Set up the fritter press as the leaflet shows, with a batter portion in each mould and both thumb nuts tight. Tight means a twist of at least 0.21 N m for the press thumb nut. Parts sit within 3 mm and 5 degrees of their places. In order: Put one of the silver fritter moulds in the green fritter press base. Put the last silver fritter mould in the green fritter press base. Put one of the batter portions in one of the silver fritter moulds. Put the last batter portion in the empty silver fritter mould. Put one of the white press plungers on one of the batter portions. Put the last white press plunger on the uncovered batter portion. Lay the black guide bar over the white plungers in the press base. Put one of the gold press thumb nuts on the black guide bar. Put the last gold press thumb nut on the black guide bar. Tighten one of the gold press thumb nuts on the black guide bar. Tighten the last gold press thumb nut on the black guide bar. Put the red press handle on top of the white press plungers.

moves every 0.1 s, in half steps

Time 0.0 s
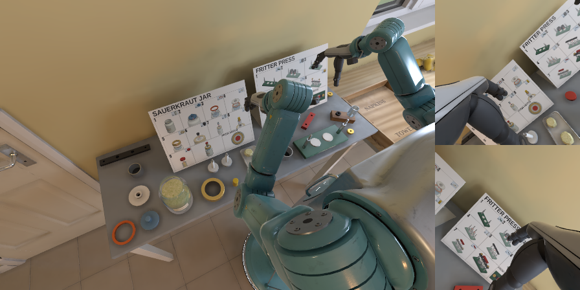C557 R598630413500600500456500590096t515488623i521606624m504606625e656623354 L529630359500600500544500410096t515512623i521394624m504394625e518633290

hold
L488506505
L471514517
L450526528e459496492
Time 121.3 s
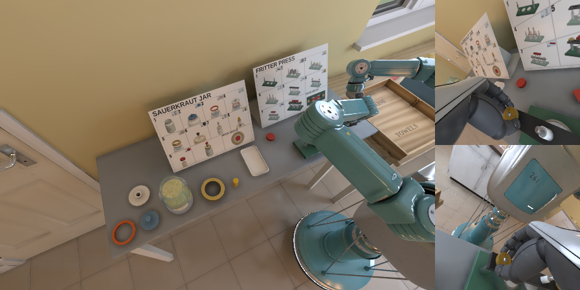C557 R640681398500600500502500400021t515529624i522564625m504565625e701626403 L594682378500600500597500476020t516470623i521435625m504434624e563609336

R498500499503600499500i498479492m500488495 L498498499500600500500t502473490i499519493m500509497e448478448
R498500499502608501500t504530488 L498498499500606500500
R499500502502610501500e600486502 L498498499501608498500i499519493e435486421
R499500502499608502500 L497500501501608498500
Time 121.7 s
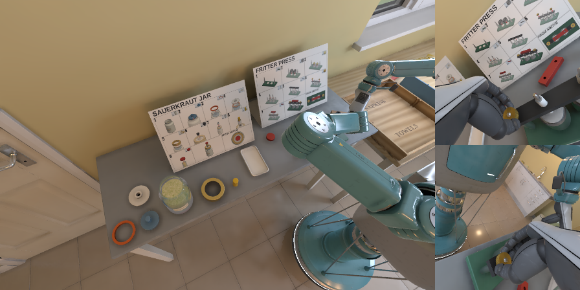C557 R640681397502600501432502427020t516529624i521564625m503564625e720625405 L595682378501600500553500415020t516470624i521436625m503435624e551605324

R498500504501600503500e572466492 L497500501500600500500e447496419
R498500504501590503500e552450491 L497498501500590500500
R498500504501582503500 L496500503501582498500
R500500504499574502500 L496500503501574498500
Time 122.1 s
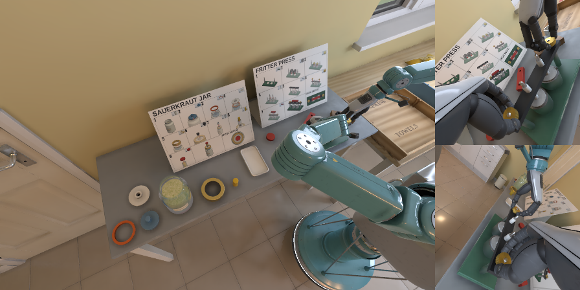C557 R640681397501600501402501482020t517529624i520564625m503564625e732616404 L595682377501600499492499400020t516470624i521436625m503435624e542604310

R500500504500568500500e503456495 L496500503500568500500e499470479
R500500504502566501500 L496500503500566500500e513454496
R500500504502560501500 L496500503503560499500
R500500504502554501500t500530488 L497500505503552499500t500473489e502496501
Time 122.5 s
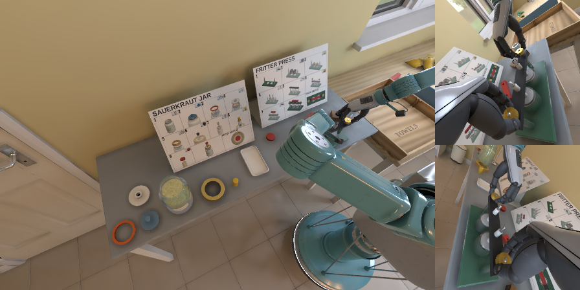C557 R639681397501600500404501527020t517529624i520564625m503564625e731611403 L594682377500600499449500414020t516470624i521436625m503436624e543597307

R500500504502550501500 L496498507502548501500e486540497
R500500504502548501500 L498498508500548500500e474568493
R500500504500554500500 L498500508501556498500e479582498
R500500504500572500500 L498500508503574499500e486596509
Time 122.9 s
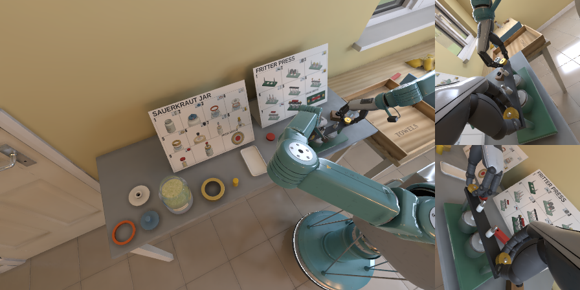C557 R639681397500600500421500562020t516529624i520564625m503564625e727613404 L594682377500600499420499440020t516471624i521436625m503436624e540609307

R502500505502590501500 L498500508503590499500e505586534
R502500505502600501500 L498500508501600498500
R502500505502606501500e400510498 L499498506501606498500
R502500505502608501500 L501500507501608498500
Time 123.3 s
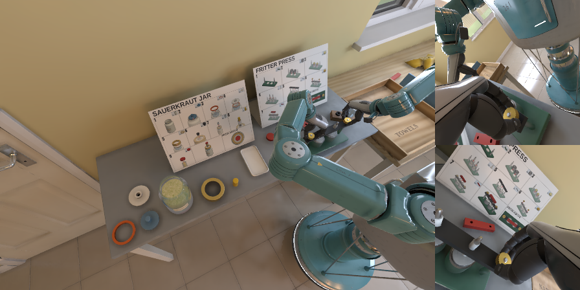C557 R639681398500600501484499599020t516529624i520564625m503564625e710615405 L594682377500600499400500510019t517470624i521436625m503436624e543622317

R503500504501606498500e404492482 L503500508501608498500t498472489e561510583
R504500505501606498500e412470475 L503500508503608499500
R505500503503600499500t500523492i500484495m501492497e425476475 L505500507502600501500t498479493i500514496m501505499e569490572
R505500503502564501500t500508498i500495499m501497499 L505500507500564500500t499493498i500505498m500502499e548490547
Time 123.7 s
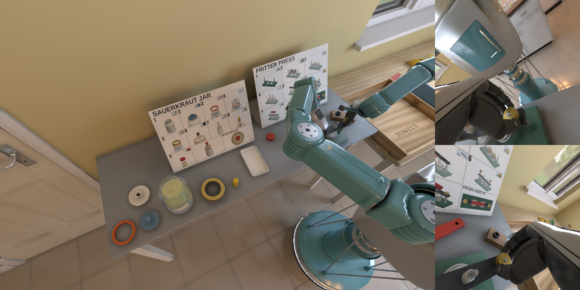C557 R639681398501600501554498584020t515529624i521564625m503564625e691613400 L594682377500600499432501573020t516471624i521436625m504435624e556623332

R505500503500526500500t500499500i499500500m500501500 L506500505500526500500t500501500i499500500m500500499e519496519
R504500502500504500500i499502500 Lt500501500i499499500m500499500
R503502499500490500500t500500499i499502500m500502500 L503500504502494501500t499502500i499499500m500499500
R502502501500454500500t500500499i500502500m500503500e524482506 L503500504502456501500t499502500i500498500m500498500
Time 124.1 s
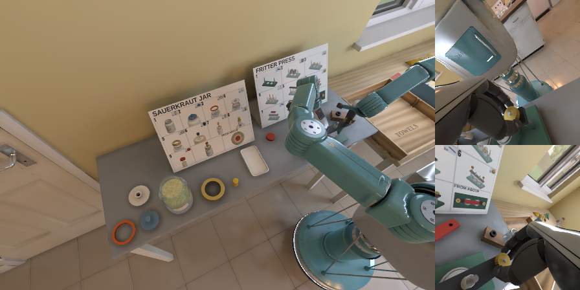C557 R640681398501600501553498585026t516525624i520566626m503565625e690613400 L594682378500600500432500573025t518473624i521432625m504434624e558623334

R502502501498416499500t499496500i500506500m500506500 L502500501500416500500t499506500i500495500m500494500
R501500498498396499500t499490500i500511500m500511500 L498500499501396498500t498511500i500490500m500489501
R500500496498390499500t498490500e584476516 L498500499501392498500t498509500m500491501e436492420
R499500497500390500500t499494500i501505500m501506500 L500498500500392500500i500495500
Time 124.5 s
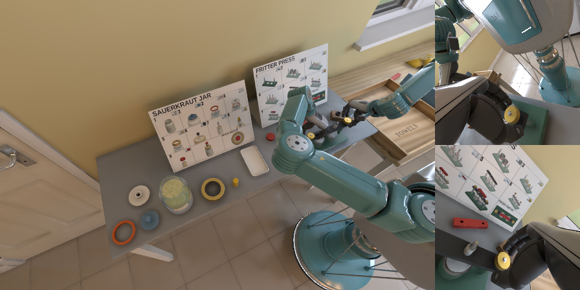C557 R640682398501600501482499598046t515515624i520576626m503576625e703608403 L594682378499600499400499507045t516483624i521423626m504424625e546622321

R499498497500394500500t500499500e599486508 L501498498500394500500e454474420
R502498496498400499500 L501498498501402498500
R502498496497408501500e585494497 L500498500503410499500e481452450
R500500500499418502500t500501500 L500500500503420499500
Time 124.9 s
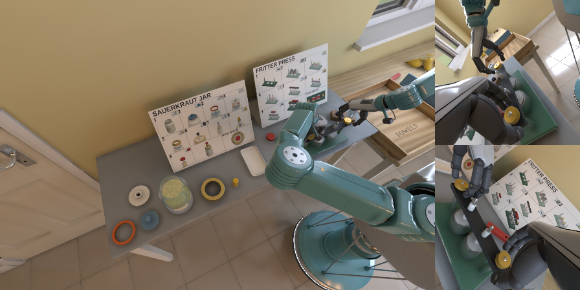C557 R640681397501600501423500564047t515515624i521577626m504577625e722606403 L594682378499600500419499441046t515484624i521422625m504423625e539615307

R500500500499428502500 L501498498501430498500e502438483
R500500500498434499500 L501500498499436497500e505460491
R500500500498438499500e508462488 L503500499498440499500e499484497
R500498500497444501500 L500500500500444500500
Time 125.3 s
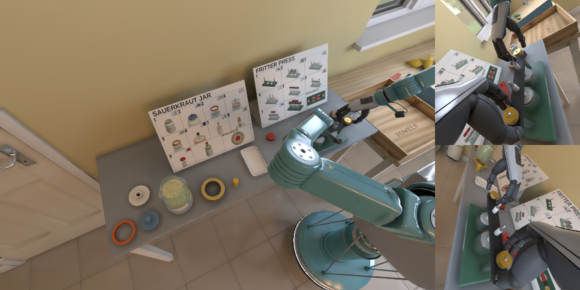C557 R640682397501600501402501521046t515516624i521577626m504577625e728602402 L594682377500600499453499412046t515484624i521422625m504423625e539607305

R499498502499450502500 L499498502502446501500
R499500502500452500500e504504502 L501498503501448498500
R499500502501450498500e516546513 L501500503501450498500
R500500500500440500500e522586518 L501500503500442500500
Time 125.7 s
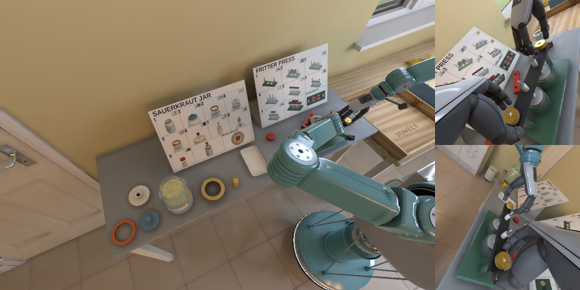C557 R640681398501600501401501484046t515516624i521577626m504577625e728602402 L594682378501600500490500401046t515484624i521422625m504423625e540609306

R502500501498430499500e513606518 L502500501500430500500
R504502502498420499500e488600514 L502500501500420500500
R502500501500408500500 L502500501500410500500
R500500500500398500500 L500500500499400502500e555506585
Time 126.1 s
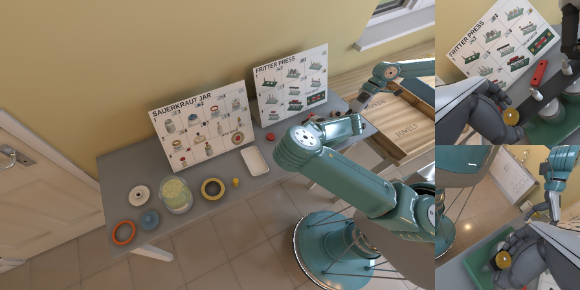C557 R640681398501600501429501430046t515516624i521577626m504577625e726621405 L595681378501600500549500413046t515484624i521422625m504423625e545610317

R500500500500394500500 L500500500499394502500
R500502500499392497500t500503500i500496500m500497500 L501500503499392502500t500497500i500503500m501502500e565512579
R500502500501392498500t500508500i500491500m500492500 L502502501497392501500t500492500i500509500m501508500e568500569
R497500501501400498500t500512500i500487500m500488500 L501502498497400501500t500488500i500512500m500512500e570474556
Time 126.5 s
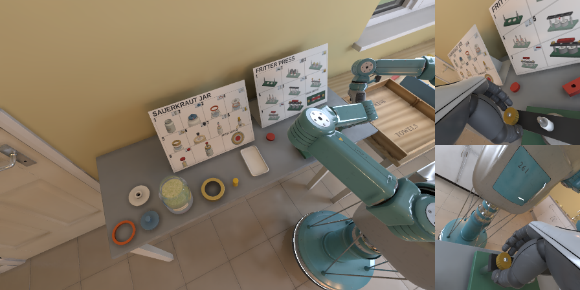C557 R640681398500600499499499400036t515521624i521571626m504572625e706626405 L594682378501600500596499473036t515479624i521428626m504428625e558612333

R497500501501436498500t500511500i500487500m500488500 L501500498499438502500t500489500i500513500m500512500e548472534
Rt500510500i500493500m500489500 L500498500500476500500t500491500i500511500m500511500
Rt500498500i499499499m500498500 L500500500500496500500t500494501i500502500m500501500
Rt501510497i499490497m500498498 Lt501492498i500508497m500503498
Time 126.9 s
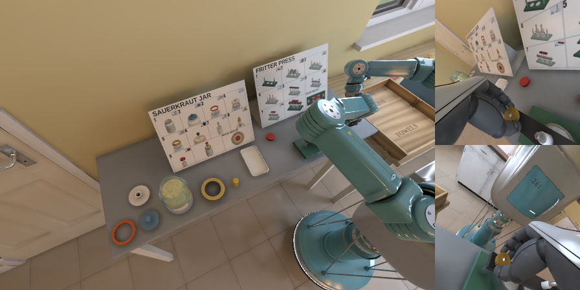C557 R640681398501600499518499402024t515526625i521565626m504565626e699626403 L594681378500600501600500492023t515473625i521435626m504434626e564608337

R501502503503508499500t502522492i499482494m501494496 L503502499498508499500t502480493i499515494m500507496
R501502503503544499500t503530488i499477491m501490495e537494506 L500502500498544499500t503473488i499521491m500511495
R499500502504582502500 L500500500500584500500
R502500501504602502500t503528489i497477491m500488496e600492511 L501500498500604500500t502471489i499522492m501512496
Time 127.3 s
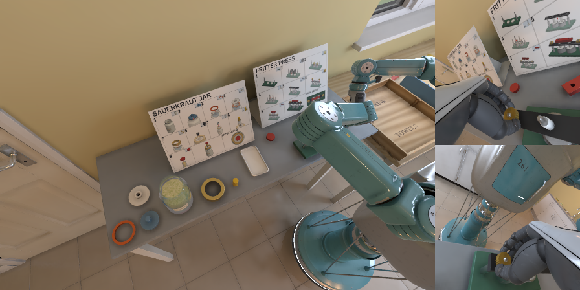C557 R640682398501600501479501402020t515529624i523563626m504565625e706625405 L594682378500600500588500453020t516471624i522437625m503436625e560606334

R501500503502608501500 L500500500500608500500e435482430
R500500504499610502500 L500500500501608498500
R500500504501608503500e557492498 L500500500501606498500e438496416
R500500504501596503500e567462492 L498500499500596500500
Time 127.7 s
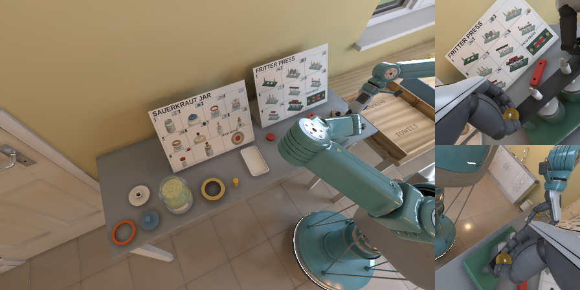C557 R640682397502600501417502445020t517529624i519564626m503564625e726623405 L594682378500600500531500405019t516472624i522438625m504437625e547604318

R501500507503586504500 L498500499500584500500
R502500505501578503500e525442490 L497502501500578500500
R502500505502572501500t499528489i501476491 L497502501498572499500e490484468
R503502506500568500500e511484497 L499502502499568497500e504462484
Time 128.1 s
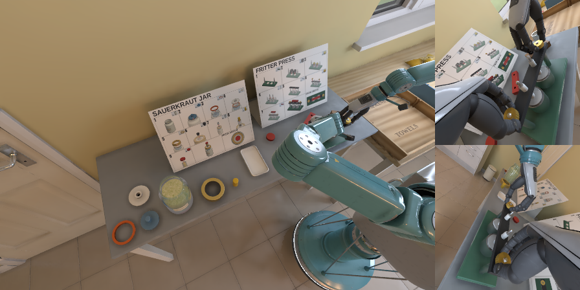C557 R640681397501600501400501497020t518529624i522564626m503563625e731611403 L595682378500600499476499403019t516472624i522438625m504437625e542602308

R504502505499564502500 L499502502501564498500
R503502504501560503500 L498502504500558500500e512472504
R502502505502552501500 L497502505500550500500e496512500
R502500505500548500500 L497502505501546498500e478550491
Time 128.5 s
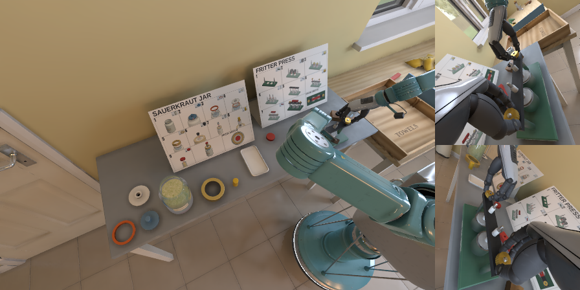C557 R640682397500600501407500536019t515530624i525563626m503563625e732613403 L595682377500600499440499420019t516472624i522439625m504437625e543598308

R502500505500548500500 L497500505501546498500t502470488i498519493e472572490
R502502505502556501500 L497502505500554500500e479586498
R502502505503574499500 L499502506502574501500e490596515
R501502507501592498500 L497500505500592500500
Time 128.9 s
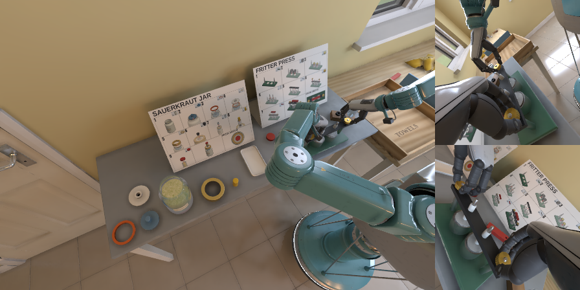C557 R639682397500600501433499575019t515529624i525563626m503563625e725615405 L595682377499600499410499456019t518472624i522438626m504438625e539615308

R503502508500602500500 L497500505501602498500
R503502508502608501500e402514499 L499502506501606498500e540530575
R503502506502610501500e397508490 L501502507501608498500
R503502506503608499500e400476480 L501500507500608500500t499470488m501509496
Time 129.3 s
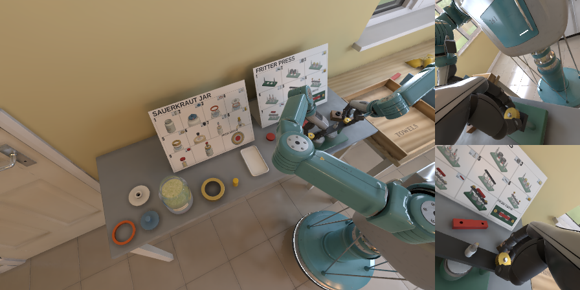C557 R639682398500600500504500600019t514528624i525561626m503562625e705618404 L594682377500600499405500531019t519471624i523438626m504438625e547622322

R503502506503608499500e407466475 L503502508500608500500
R504502505503600499500t503521493i496485494m501494497e425478475 L503502506500598500500t498479493i498514495m500507497e566496568
R505502503503562499500t501506499i499496499m500498499 L505500507500560500500t499494499i499504499m500502500
R505502503501524498500t501500500i501501500m500501500 L505500507502524501500t500501500i500499500m499500500
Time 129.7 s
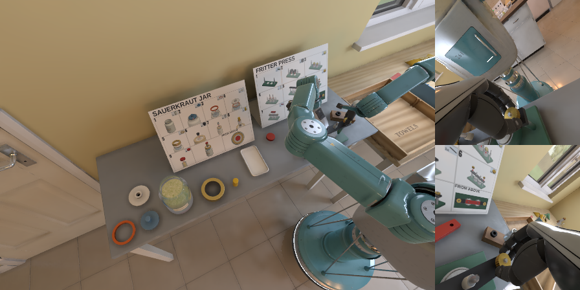C557 R639682398500600502557498582021t513526624i524561626m503562625e690613400 L594682377500600499436501577021t520472624i523436626m504437626e558622334

R504502502500504500500t501500500i501502500 L504502505502504501500t499502500m500499500
R503502504500488500500t501500500i500502500m500502500 L503502504500488500500t499502500i500499500m500498500
R501500503500450500500t500499500i500503500m500503500 L503502504500450500500t499502500i500499500m500498500
R500500500500414500500t500496499i500508500m500506500e550472512 L501500503502414501500t498505500i500493499m500494500e445496445
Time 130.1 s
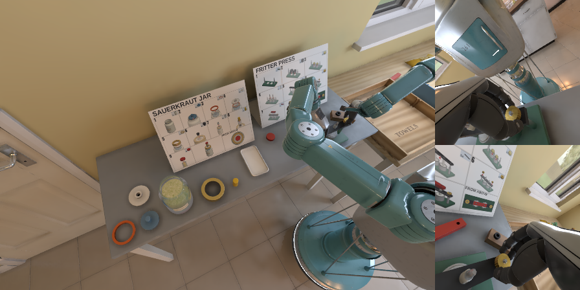C557 R640682399500600501537499593027t514523624i525565626m503565625e692613401 L595682378500600499420500560026t519475624i523433626m504434626e556623333

R500500500501396498500t500491499i498513499m500511500 L497498501500396500500t497511500i499487499m500489500
R501500498501392498500t501489500i497511500m501511501 L498498499501392498500t497509500i498487499m500489500e438486420
R501500498498392499500t501494500m501507500 L500500500501392498500t497505500i499494500
R502500496498394499500t501500500i498502500e602486508 L501498498501396498500i499500500
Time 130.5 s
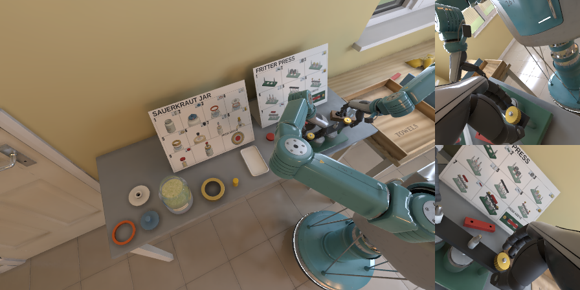C557 R640682398501600501462499592048t515514624i522577626m504577625e709608404 L594682378499600499401499486047t516484624i522421625m504423626e544620317

R502500496500400500500t500502500m500501500 L501500498501404498500e470464437
R502498496500408500500 L500500500500410500500
R501498498499420502500 L500500500500420500500e498436474
R502500501497432501500 L501500498501434498500
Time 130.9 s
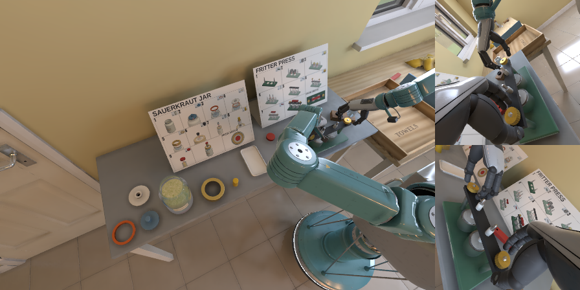C557 R640682398500600501414500552047t515516624i521577625m504577625e725606403 L594682378499600499428499431047t515484624i521422626m504422626e540610307

R502500501498440499500e525478490 L501498498501442498500e506456492
R501498498500444500500e507464490 L503500499500444500500e505482496
R501498498500446500500 L503500499500446500500
R500500500498448499500 L500500500500448500500
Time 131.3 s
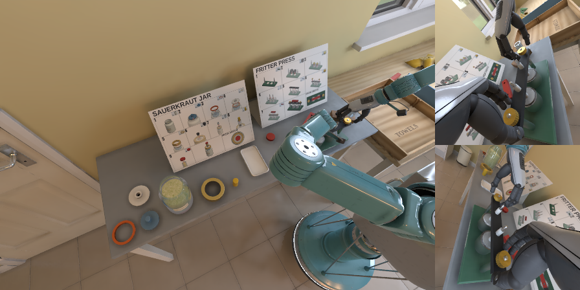C557 R640682397501600501401501513047t515516624i521577625m504577625e728600401 L595682377500600499460499408047t515484624i521422626m504422626e540604306

R498500504500452500500e492492498 L499500502500450500500
R498500504500452500500e513534509 L499498502501450498500
R500500500500444500500e522586518 L501498503502442501500
R502500501500432500500e515604519 L501500503500432500500
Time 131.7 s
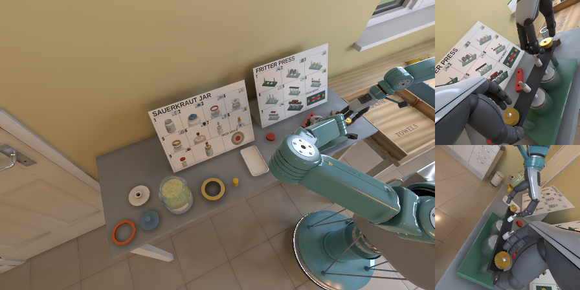C557 R640682398501600501403501475047t515516624i521577625m504577625e729606403 L595682378500600500500500400047t515484624i521422626m504422626e541607308

R504500502498422499500e494602515 L501500503500424500500
R501500503498410499500 L500500500500412500500
R502502501501400498500 L500500500500400500500e554502582
R499500502501394498500 L499500502500394500500
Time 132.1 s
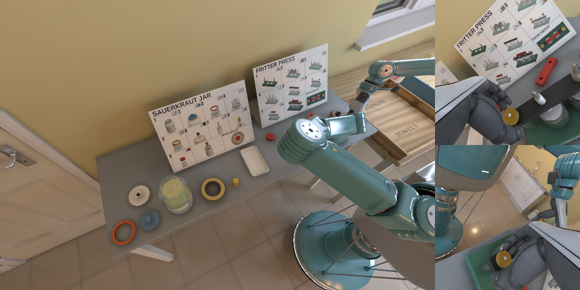C557 R641682398501600501440501420047t515516624i521577625m504577625e723623405 L595682378501600500562500422047t515484624i521422626m504422626e548609321

R499500502501392498500t500501500i500499500m500498500 L499500502499394502500t500498500i500502500m500502500e566506577
R497500501501392498500t500507500i500493500m500492500 L500502500499394502500t500492500i500508500m500508500
R498500499501396498500t500512500i500488500m500488500 L503502499499396502500t500488500i500512500m500513500e564508560
R499504502501428498500t500511500i500488500m500488500 L503504499497428501500t500488500i500513500m500513500e546492537
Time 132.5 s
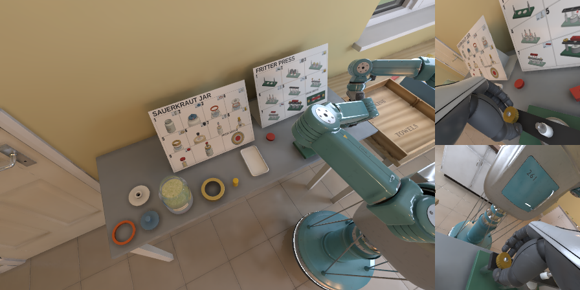C557 R641682398500600499511499401029t515524624i521568625m504568626e702626404 L595682378500600500599500485029t515475624i521432626m504432626e561611336

Rt500510500i500488500m500488500 L501498503499470502500t500489500i500512500m500512500
R501498503504494497500t500509500i500500499m500500499 L503496499500494500500t500497500i500502499m500502499
Rt500502499i499494498m501497498 Lt500491497i500506497m500504497
Rt502514495i499488496m501494497 Lt501480492i499514494m501509495
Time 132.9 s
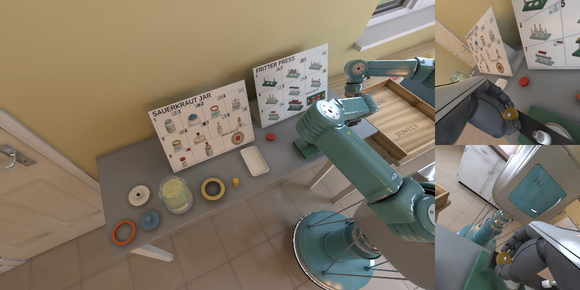C557 R640682398501600500518499402023t515529624i521568626m504567626e698625403 L594682378500600500600500492021t516471624i522435625m504434626e564610338

R502500501503504499500t503523490i499479493m501488495 L501500498500504500500t502473489i499520493m501512495
R504500502504536500500t503525490i499478492m500487495 L501498498500536500500t502475490m501512495
R504500502504576502500t503527490i499478492m500487495e575498516 L501498498500578500500t501474490i498521493m500514495
R504500502502602501500 L501498498501602498500e445474445
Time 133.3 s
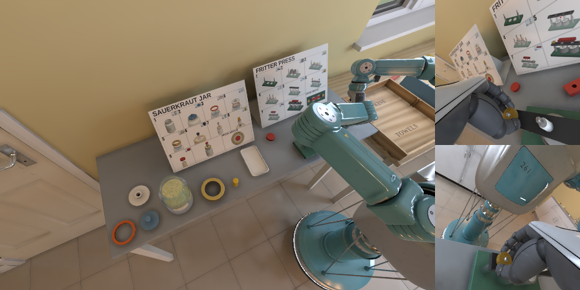C557 R641682398501600501483501402020t514530623i522565625m503565625e706625405 L594682378500600500590500456019t517470624i521436625m504435626e560608334

R502500501502608501500 L501498498498606499500t501473489
R501500503502610501500 L499500497500608500500m501512495
R501500503501608503500e595476495 L499500497500608500500e434496414
R501500503501598503500 L497500496500598500500
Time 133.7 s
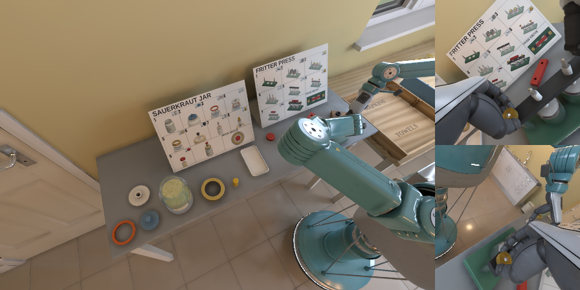C557 R641682397501600501419501442020t515531624i523565625m503565625e725622405 L595682378500600500534500406019t517470624i520437625m503436626e548605319

R501500503501588503500e550448490 L496500498500586500500
R503500504501580503500 L496500500500578500500
R503500504501572503500 L494500499500572500500e485482459
R503502504500566500500e504452493 L496502500498568499500
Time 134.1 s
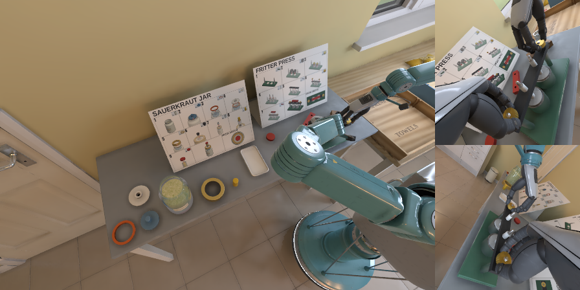C557 R640682397500600501400500494019t515531624i523565625m503565625e732612403 L595682377500600500479500402019t517470624i520437625m503436626e542604308

R503502504500564500500 L496502500498564499500e511454492
R503500504500560500500 L495500502501558498500t499473489
R503500504501554503500 L494500503502552501500e503490499
R503502504502550501500 L494500503502548501500e484536492
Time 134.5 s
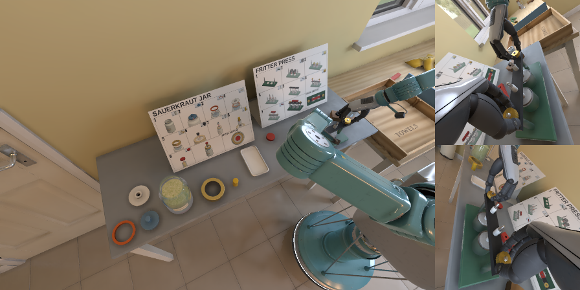C557 R640682397500600501406500534019t516531624i523565625m503565625e731610403 L595682377500600500442500419019t517470624i520437625m503436626e543598308

R501500503502548501500 L495500504500546500500e475566492
R501500503502552501500 L495500506500550500500e478580495
R501500503500568500500 L495500506500568500500e486586506
R501500503500586500500 L495500506501586498500t498472489
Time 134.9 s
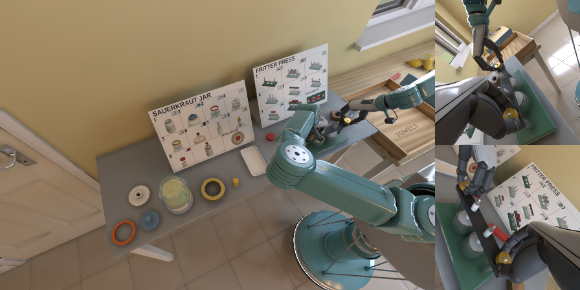C557 R640682397501600501430500571019t516531624i523565625m503564625e725612404 L595682377500600499413499451019t517471624i520437625m503436625e539613307

R501500503502600501500e408506504 L494500508501598498500
R500500504502606501500 L495500509503604499500
R500500504502608501500e399514491 L497500510503608499500e548520581
R501502503502606501500e404508484 L499500511503608499500e561508586
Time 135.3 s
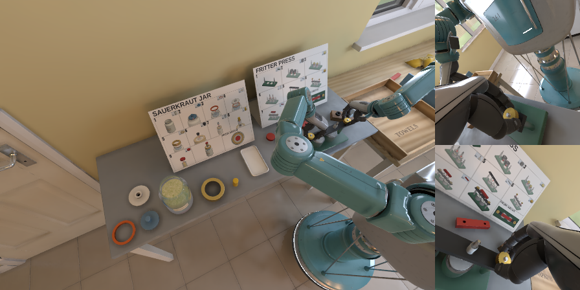C557 R639682397500600501499499600019t516530624i523565625m503564625e705614404 L594682377500600499403501526019t517470624i520437625m503436625e546622320

R503502504502606501500e407482475 L500500509502608501500t497472489e568506582
R502502505502604501500t501523491i497482494m501491497e419482474 L502500510502604501500t498477492i500516494m501510496e570498574
R503502504503572499500t500510497i498492498m501496499 L502500510500572500500t498490497i500507498m501504498e552492552
R501502503501532498500t501500500i500501500m500501500 L504500509500532500500t500501500i499500500m499500500
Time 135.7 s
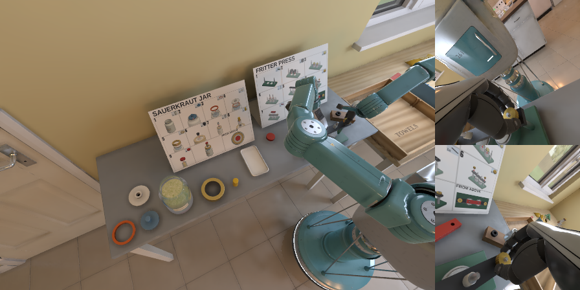C557 R639682398501600502557498582021t516529624i522565625m503564625e689613400 L593682377500600499435501576020t518471624i521436626m504435626e558622334

R502502501500506500500t501500500i501501500 L503500508i499499500m500499500
R502502501500494500500t500499500i501502500m500502500 L501500507502498501500t499502500i499499500m500499500
R502502501500462500500i500502500m500503500 L502500505502464501500t499502500i500499500m500498500
R502500501500422500500t500497500i500505500m500505500e545476512 L501500503502422501500t499505500i500497499m500496499e450496449
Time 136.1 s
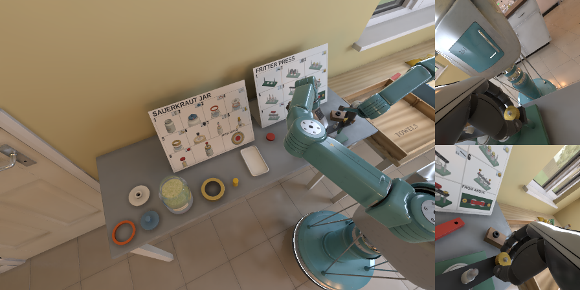C557 R639682398500600502542498591026t517526624i523568626m503567625e690612400 L594682378499600499424500565026t518473624i521432626m503433626e557622334

R502500501500398500500t499491500i499510500m500510500 L500500500500398500500t498510500i500492499m500491499
R501500498498392499500t498488500m501510500e582474515 L501498498501392498500t498510501i500489499m500490500e434490419
R501500498498392499500t498491500i498505500 L502500501501390498500t498507500
R502498496500392500500t499497500i499502500e599484508 L500500500501392498500t499503500i500497500m501497500e452474419
